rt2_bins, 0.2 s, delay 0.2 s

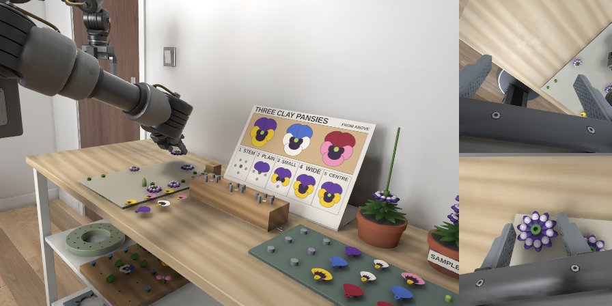R 738 -41 63, 72 12 -68, 17 -99 0, 56. L 583 215 315, 0 0 -100, 34 -94 0, 110. Base. Camera -183 -893 399, 81 53 -26, 56 -82 6

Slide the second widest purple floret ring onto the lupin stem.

0 123 94 147 128 127 122 145 128 128 128 128 128 128 0 128 128 128
